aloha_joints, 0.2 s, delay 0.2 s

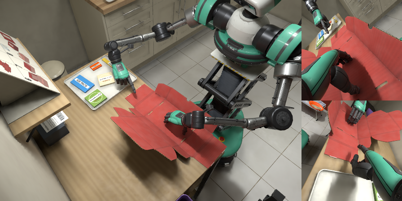R joints 47 41 -15 70 80 -94 -71, 545 -329 857, -1 2 -100, 25 97 2, 0, tips 30 83 88, 27 143 97, 5 40 64, -10 38 59, -21 38 55. L joints 59 30 -54 85 84 -74 -53, 511 44 836, 2 -1 -100, 3 100 -1, 82, tips 8 2 124, 20 -95 126, 3 -96 125, -13 -97 121, -28 -97 106. Torso joints 233. Base. Camera 959 391 1785, -38 -47 -80, -75 66 -3
[1.023, 0.528, -0.939, 1.484, 1.470, -1.293, -0.922, 0.86, 0.008, 0.002, 0.124, 0.020, -0.095, 0.126, 0.003, -0.096, 0.125, -0.013, -0.097, 0.121, -0.028, -0.097, 0.106, 0.813, 0.708, -0.260, 1.220, 1.390, -1.645, -1.248, 0.00, 0.030, 0.083, 0.088, 0.027, 0.143, 0.097, 0.005, 0.040, 0.064, -0.010, 0.038, 0.059, -0.021, 0.038, 0.055, 0.233, 0.000, 0.000, 0.000]

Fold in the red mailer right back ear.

[1.006, 0.530, -0.941, 1.475, 1.475, -1.286, -0.931, 0.84, 0.015, 0.001, 0.125, 0.021, -0.095, 0.126, 0.004, -0.095, 0.125, -0.013, -0.097, 0.121, -0.028, -0.097, 0.106, 1.184, 0.478, -0.410, 0.603, 1.262, -1.585, -1.518, 0.00, 0.030, 0.083, 0.087, 0.026, 0.143, 0.097, 0.005, 0.040, 0.064, -0.010, 0.038, 0.059, -0.021, 0.038, 0.055, 0.232, 0.000, 0.000, 0.000]
